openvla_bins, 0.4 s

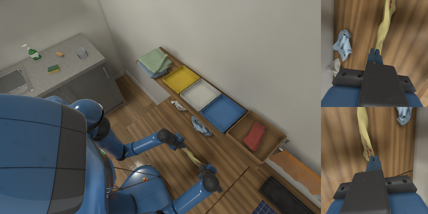R 268 359 947, 16 5 99, 64 -76 -7, 2. L 148 250 1027, 57 42 71, -64 77 6, 3. Base. Camera 1138, -9 -54 -84

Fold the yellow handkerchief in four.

137 98 135 137 130 112 7 131 104 132 138 131 113 15 128 128 128
